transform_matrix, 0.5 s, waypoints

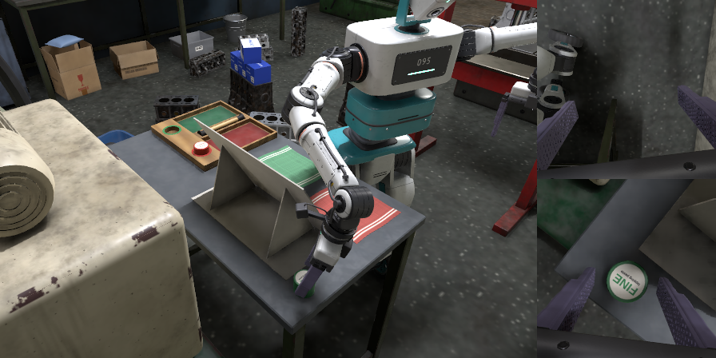R 509 -556 50, -20 -23 -95, -75 66 0, 79. L 361 242 147, 0 0 -100, 89 45 0, 128. Base. Camera 1063 -892 816, -73 32 -60, 39 92 0
right matrix: -0.624 -0.754 -0.205 0.509 -0.718 0.657 -0.231 -0.556 0.309 0.003 -0.951 0.050; gripper: 0.079
left matrix: -0.453 0.891 0.001 0.361 0.891 0.453 -0.001 0.242 -0.001 0.001 -1.000 0.147; gripper: 0.128
base: 0.000 0.000 0.000

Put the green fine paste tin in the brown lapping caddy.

right matrix: -0.618 -0.759 -0.204 0.509 -0.723 0.651 -0.233 -0.555 0.310 0.004 -0.951 0.038; gripper: 0.039
left matrix: -0.451 0.892 0.003 0.361 0.892 0.451 -0.001 0.242 -0.002 0.002 -1.000 0.147
